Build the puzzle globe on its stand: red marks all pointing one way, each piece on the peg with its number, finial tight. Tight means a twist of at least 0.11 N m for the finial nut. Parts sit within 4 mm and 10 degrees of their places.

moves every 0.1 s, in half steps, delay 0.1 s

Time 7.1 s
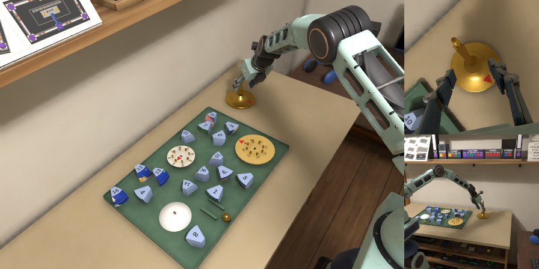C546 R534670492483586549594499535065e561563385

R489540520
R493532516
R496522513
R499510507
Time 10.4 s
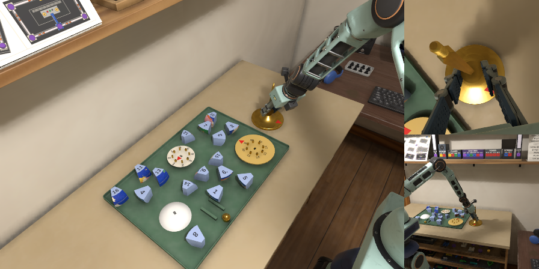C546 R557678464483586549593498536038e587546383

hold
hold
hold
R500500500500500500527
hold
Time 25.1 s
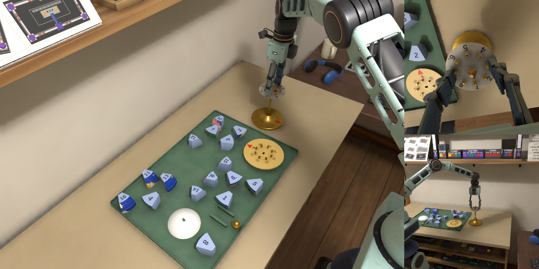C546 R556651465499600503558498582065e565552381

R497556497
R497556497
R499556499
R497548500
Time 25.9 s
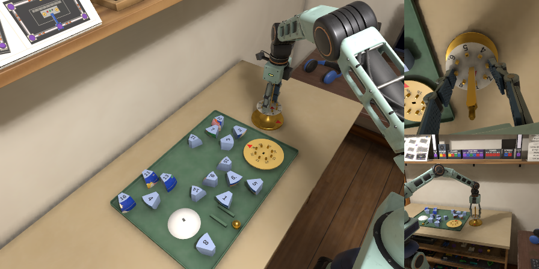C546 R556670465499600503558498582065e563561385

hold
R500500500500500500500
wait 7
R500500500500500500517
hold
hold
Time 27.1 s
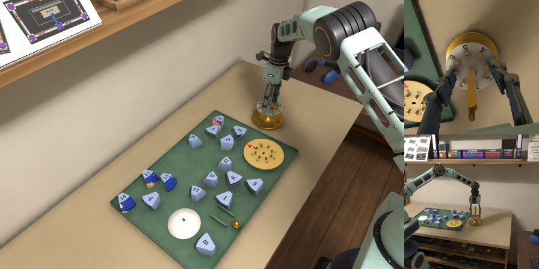C546 R556670465499600503558498582065e564562385

hold
hold
hold
R500496500
R499482499
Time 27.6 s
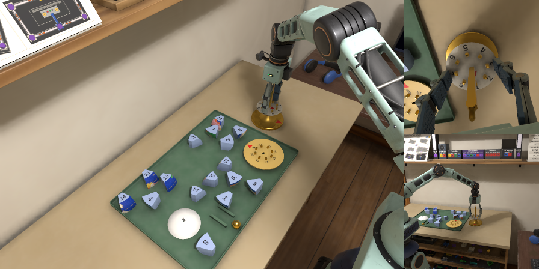C546 R556670465499600503558498582082e564562385

R497460497
R497424497
R497398492500502500500
R488386472500510500500
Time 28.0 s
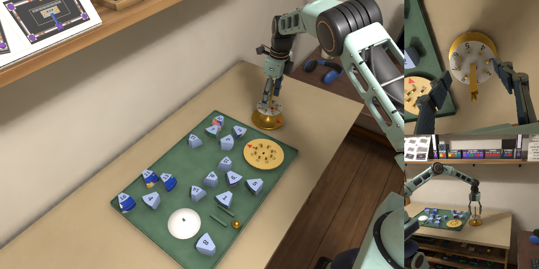C546 R555661465499600503558498582082e564557383

R474394448497520500500
R458424422497532500500
R449458400499540499500
R441482387499544499500
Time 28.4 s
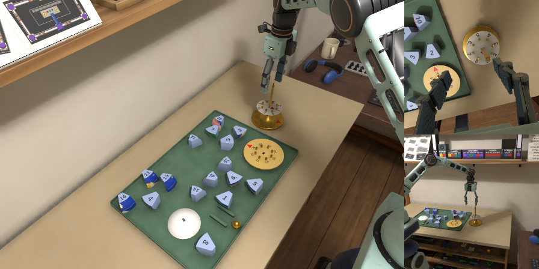C546 R550640455499600503569498573082e562541371

R441494384499546499500e465450415
R444500387497546500500e469458416
R446500386497546500475
R446498386499544499500
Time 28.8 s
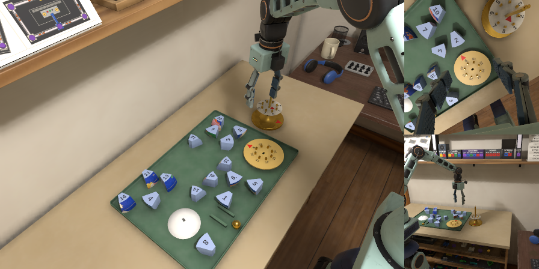C546 R538637430500600504589498545082e555528352

R443500383499544499500
R443502383497546500500
R443510386497546500500
R443534389497544500500
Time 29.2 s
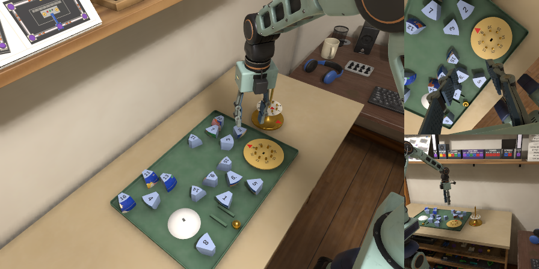C546 R526637405501600503599498513057e553521334

R441562390499542499500
R447582395499540499500
R455592402499536501500
R464598419499530501500e441538475
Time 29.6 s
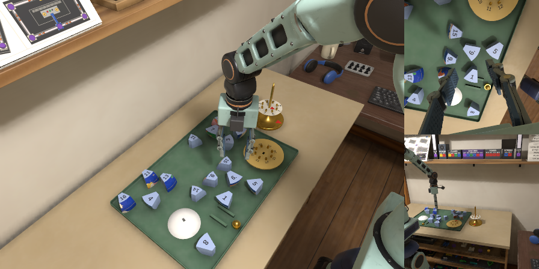C546 R514649381503600502598497481057e547522323

R470596436499524501500
R480574462500516500500
R492544485
R498518496
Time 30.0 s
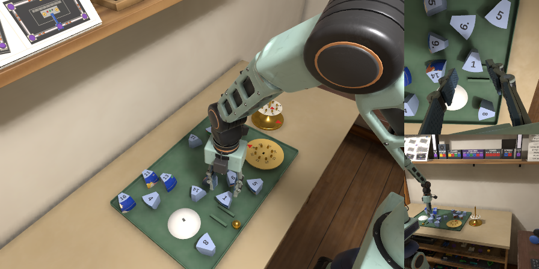C546 R507669367504600501593497463057e535530319

hold
R499500501
hold
R499502501
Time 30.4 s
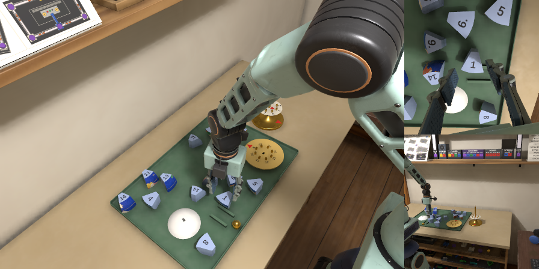C546 R507671367503600501593498463057e533532320

R499510501499500501500
R497522503
R499532504
R500534500
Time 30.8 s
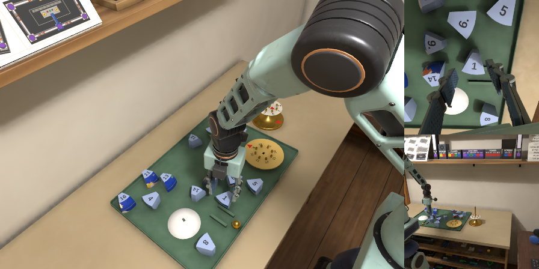C546 R507673367502600501593498463057e532533322

R500522500
R499510499500500500476
hold
R500502500
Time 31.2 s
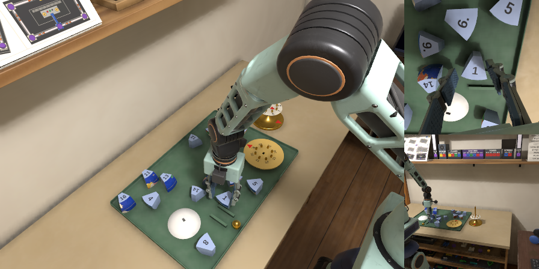C546 R507678367503600501593498463057e530536324

hold
hold
hold
R500496500
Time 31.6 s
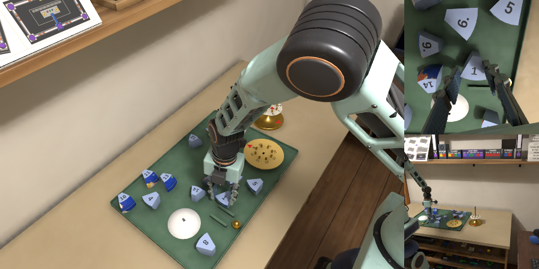C546 R507679367503600501593498463044e530536324

R501482501
R504460507501498501500
R515434522500488500500
R530420544499474499500
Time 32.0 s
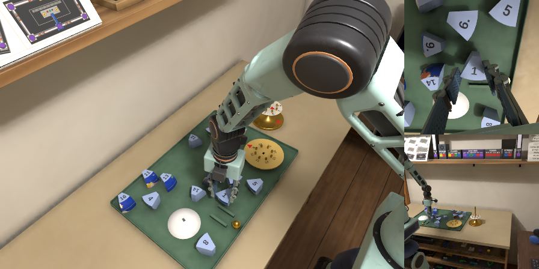C546 R507674368502600501593499463043e532533323

R548424575499460499500
R562444594500448500500
R568470608500442500500
R569492614501440499500
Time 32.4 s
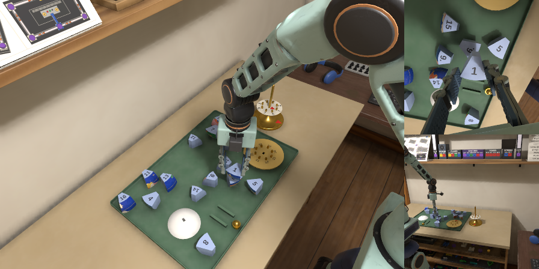C546 R516659382502600501600499491043e544525329

R570504612501440499500
R571506608501440499500
R571504605501440501500e531520573
R571504603501440501500
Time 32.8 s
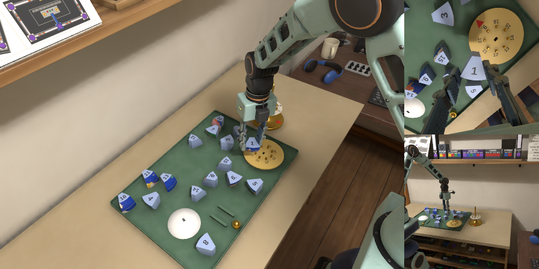C546 R532659407501600502593498536043e551528347

R570502607503440500500
R570500610501440499500
R567498607500442500500
R570496604501442501500
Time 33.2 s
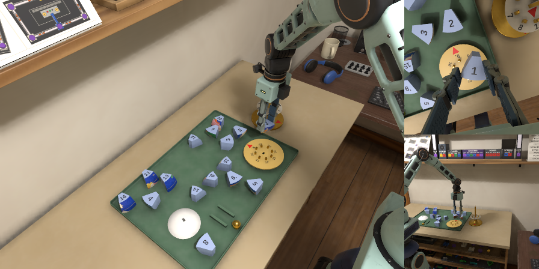C546 R547659430500600502568498573043e559534363

R568496600501444501500
R562498591503448500500
R546502568503462500500
R528502540503476500500
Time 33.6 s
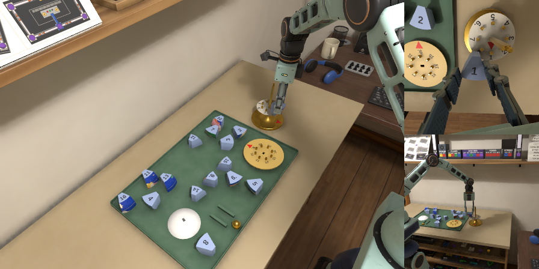C546 R561659451499600501533499595043e570543377

R512500517
R502498504
hold
R500500500500500500500
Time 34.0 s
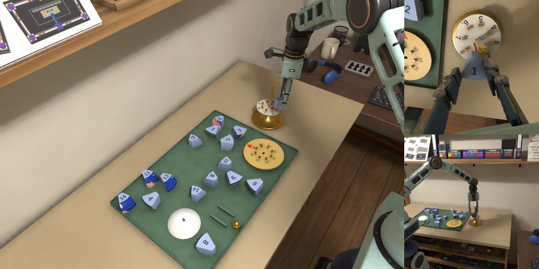C546 R565659457499600502522498597043e573546380

hold
R499502501
R499502504
R499506504
R499510501
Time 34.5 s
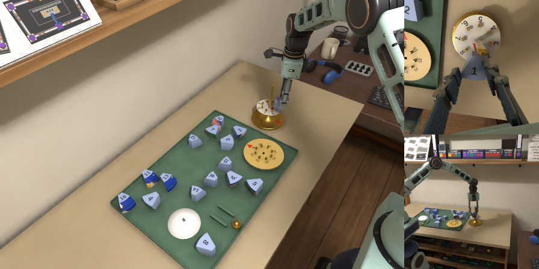C546 R565659457499600502522498597043e573546380

R499512499
R499510499
R500506500
hold
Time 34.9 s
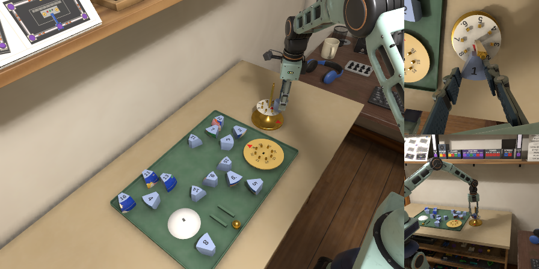C546 R564662457499600502522498597043e573547381

hold
hold
R500502500
R500506500
R499506499
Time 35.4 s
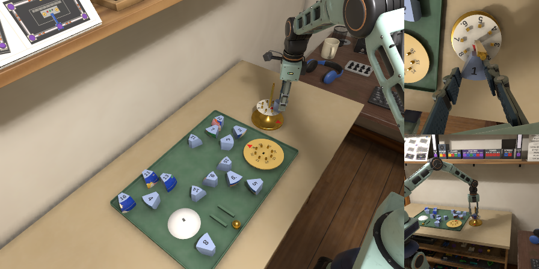C546 R565662457499600502522498597043e573548381

R499502499499500499514
R500500500499500499510
hold
hold
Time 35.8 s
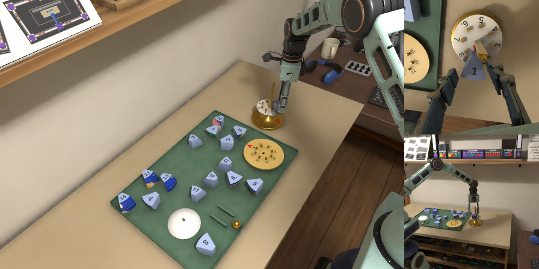C546 R564663457499600502522498597054e573549382

R500498500
R500482500
R499460499
R494424497
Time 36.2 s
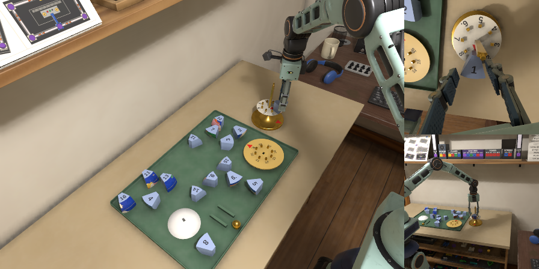C546 R564660457499600502522498597054e573548381

R487398493
R463398481
R435422464500498500500
R406458448e460468455
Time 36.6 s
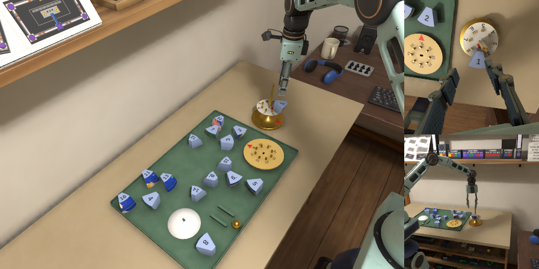C546 R559640454499600502522498597054e573539374

R393492438500498500504e451482459
R389530437
R392558440
R401580445499498501500
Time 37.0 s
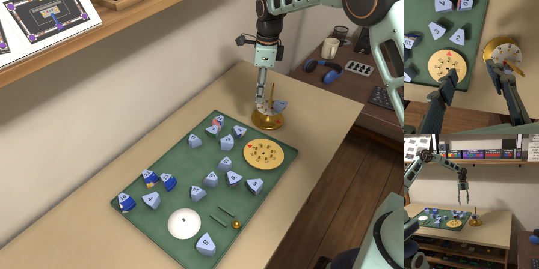C546 R536641442499600503521497598058e563534366

R409592450
R421600456
R435598464
R458576477
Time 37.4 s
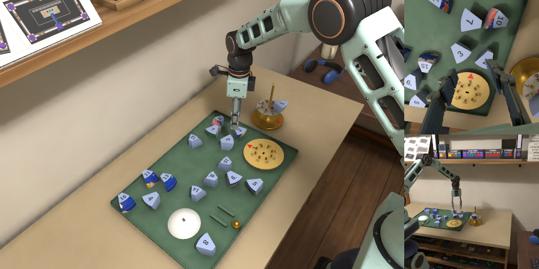C546 R517662431499600502520498598058e552542365

R481548488
R496522496
hold
hold
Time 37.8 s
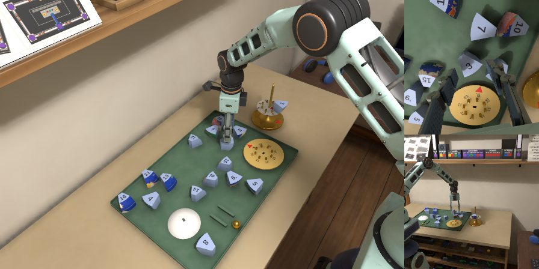C546 R513671429499600502520498598058e547548367

hold
hold
R497512500500498500500
R496524499
R497534500
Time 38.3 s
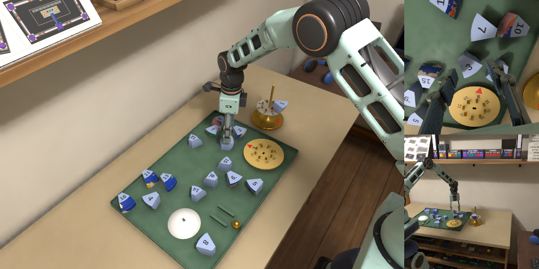C546 R513672429498600502519498598058e547548367

R500536500
R500526500
R500514500500500500476
hold
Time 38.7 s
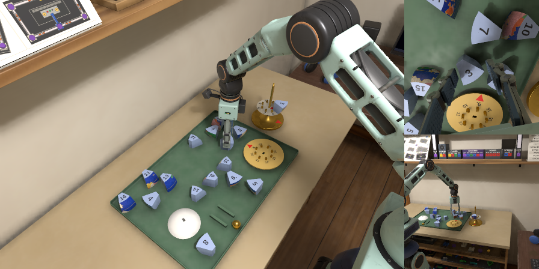C546 R513679429499600502519498598058e546552369

hold
hold
hold
hold
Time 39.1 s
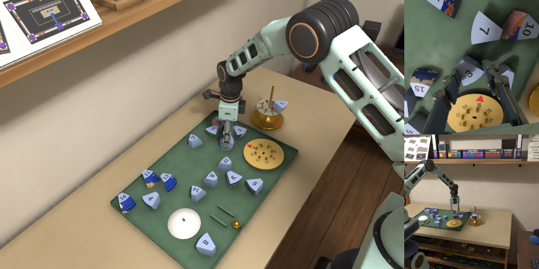C546 R513679429499600502519498598044e546553370

R500496500
R500480500
R504460504500498500500
R520434519500490500500
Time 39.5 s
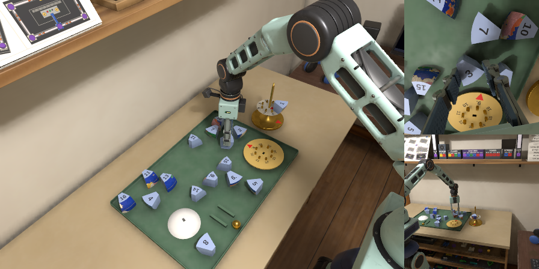C546 R513676429498600502519498598043e546551369

R538414538500482500500
R561408558500474500500
R576414571500468500500e554478518
R580416581499464501500e553490525
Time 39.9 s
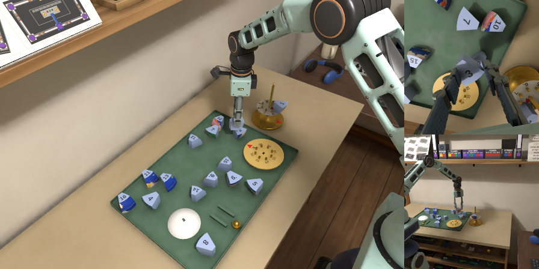C546 R523658438498600503503497600043e554544369

R579414582499464499500e552500530
R580416584501464499500e552508535
R580422584500464500500e549520538
R582426588500462500500
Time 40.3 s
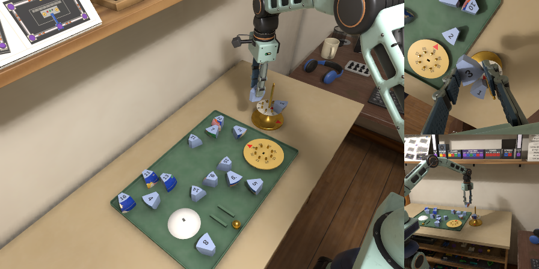C546 R540640456497600502476498597043e566543375

R580440587500462500500
R572478576500466500500
R560518559501472499500
R536560537503484500500
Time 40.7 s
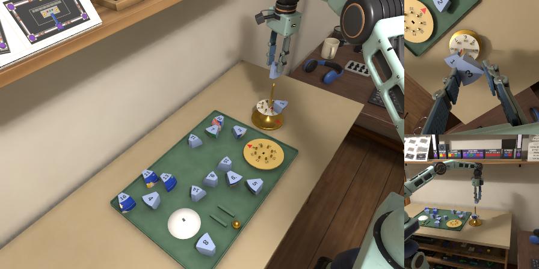C546 R557631473497600500451499587043e576554386

R513586518503494500500
R500598506
R496596502
R499574499500500500500
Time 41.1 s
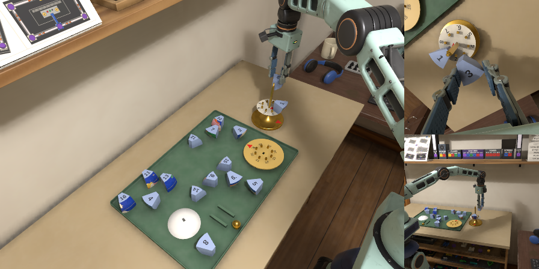C546 R560649476497600501447498585043e578564391

R501548499
R501520499
hold
hold
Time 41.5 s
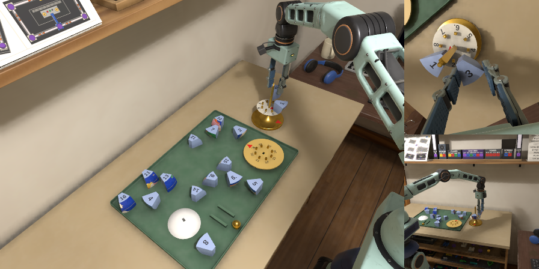C546 R560658476497600501447498585043e578568392

hold
R503504497501502499500
R505508491501504499500
R504508493
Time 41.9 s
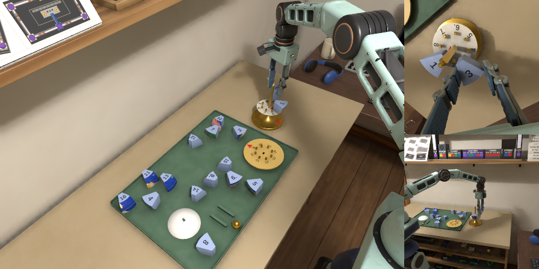C546 R561659475498600501448498585043e577567392

R501506499
R501510499
R501512499
R501512501
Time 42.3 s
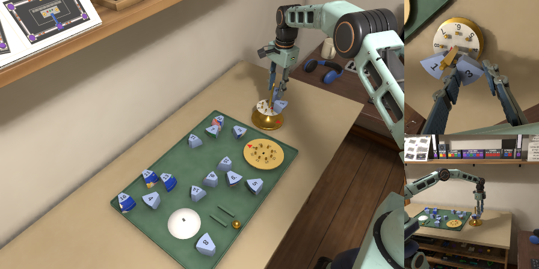C546 R561661475498600501448498586043e577566391

R501510501
R500506500
R500502500
hold
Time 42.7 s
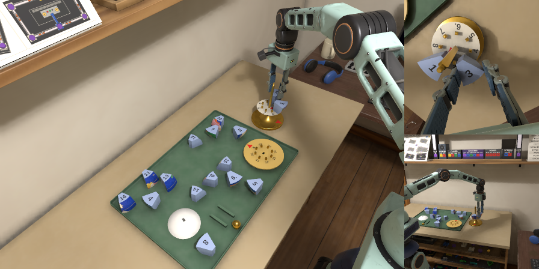C546 R561663475498600501448498586043e577567392

hold
R499502501500496500500
R496506502500492500500
hold
R499502501500498500514
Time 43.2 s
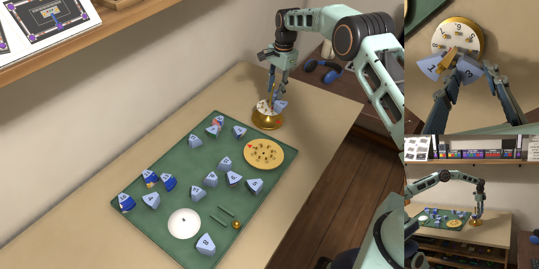C546 R561663475498600501445498584043e577568392

R500498500500498500510
hold
hold
R500498500
